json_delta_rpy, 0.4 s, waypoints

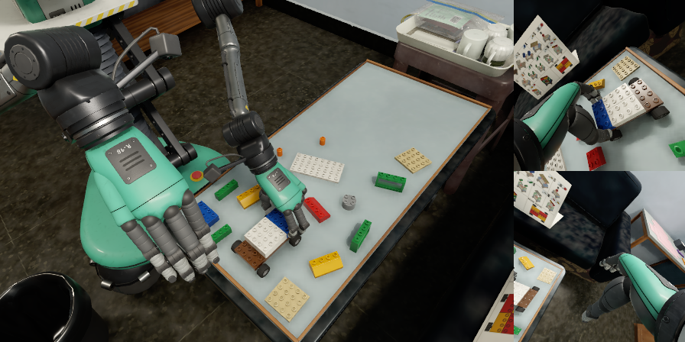R 585 -91 343, 0 0 -100, 100 0 0, 96, tips 15 -12 123, 21 106 124, 4 106 125, -13 107 122, -28 104 102. L 528 120 58, 0 0 -100, -100 -7 0, 59, tips 15 -8 124, 24 -82 125, 6 -83 125, -10 -43 56, -22 -42 51. Camera 836 -145 699, -54 38 -76, 65 76 -8

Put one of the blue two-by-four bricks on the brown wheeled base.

{"right": {"position": {"x": -0.1, "y": 0.0, "z": -0.2}}, "left": {"position": {"x": -1.2, "y": -0.2, "z": -1.7}, "rotation": {"roll": 0.0, "pitch": 0.1, "yaw": 0.0}, "grip": 0.72, "thumb": {"thumb_x": 0.1, "thumb_y": 8.0, "thumb_z": 0.0}, "index": {"index_x": 0.5, "index_y": -5.7, "index_z": 0.1}, "middle": {"middle_x": -0.5, "middle_y": -5.6, "middle_z": 0.1}, "ring": {"ring_x": 0.0, "ring_y": 1.0, "ring_z": 1.0}, "little": {"little_x": 0.0, "little_y": 1.0, "little_z": 1.0}}}
